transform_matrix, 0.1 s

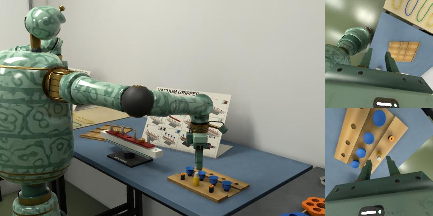R 409 -523 99, 0 0 -100, -66 -75 0, 42. L 284 345 289, -1 -1 -100, 98 18 -1, 37. Base. Camera -465 -1359 586, 63 74 -23, 76 -65 -1
right matrix: 0.751 -0.660 -0.002 0.409 -0.660 -0.751 0.003 -0.523 -0.003 -0.001 -1.000 0.099; gripper: 0.042
left matrix: -0.177 0.984 -0.008 0.284 0.984 0.177 -0.005 0.345 -0.004 -0.009 -1.000 0.289; gripper: 0.037
base: 0.000 0.000 0.000

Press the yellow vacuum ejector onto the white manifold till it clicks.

right matrix: 0.751 -0.661 0.005 0.413 -0.661 -0.751 -0.003 -0.527 0.006 -0.001 -1.000 0.091
left matrix: -0.177 0.984 -0.008 0.283 0.984 0.177 -0.005 0.345 -0.004 -0.009 -1.000 0.289
